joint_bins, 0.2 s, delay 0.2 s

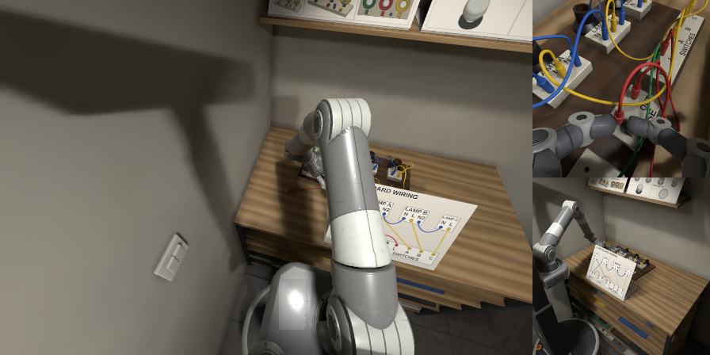R joints -20 58 4 93 -86 65 -144, 672 34 59, 29 -67 -68, -92 -39 0, 11, tips 0 -18 158, 30 123 159, 0 16 160, -30 125 157. Torso joints 838. Base. Head 16 55. Camera 10 177 876, 55 16 -82, 27 -96 0

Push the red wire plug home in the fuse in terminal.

120 129 121 126 123 138 129 20 128 128 128 128 128 128 128 127 128 128 128 128 128 128 128 128 128 128
